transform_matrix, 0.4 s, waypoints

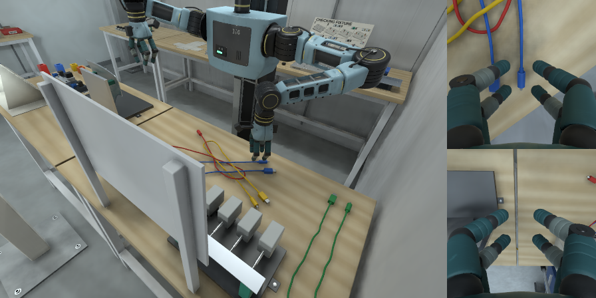R 397 -199 1069, 0 0 -100, -8 100 0, 29, tips 19 -23 131, 19 22 131, -19 23 131, -19 -23 131. L 334 326 850, 0 0 -100, -71 -70 0, 26, tips 19 21 131, 19 -21 131, -19 -21 131, -19 21 131. Base. Camera 872 618 1360, -59 -50 -64, -66 75 2
right matrix: -0.997 -0.077 0.002 0.397 -0.077 0.997 0.000 -0.199 -0.002 0.000 -1.000 1.069; gripper: 0.029; thumb: 0.019 -0.023 0.131; index: 0.019 0.022 0.131; middle: -0.019 0.023 0.131; ring: -0.019 -0.023 0.131
left matrix: 0.703 -0.711 -0.002 0.334 -0.711 -0.703 -0.004 0.326 0.001 0.004 -1.000 0.850; gripper: 0.026; thumb: 0.019 0.021 0.131; index: 0.019 -0.021 0.131; middle: -0.019 -0.021 0.131; ring: -0.019 0.021 0.131
base: 0.000 0.000 0.000

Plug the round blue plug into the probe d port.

right index: 0.019 0.023 0.131; middle: -0.019 0.022 0.131
left matrix: 0.703 -0.711 -0.002 0.336 -0.711 -0.703 -0.004 0.324 0.001 0.005 -1.000 0.815
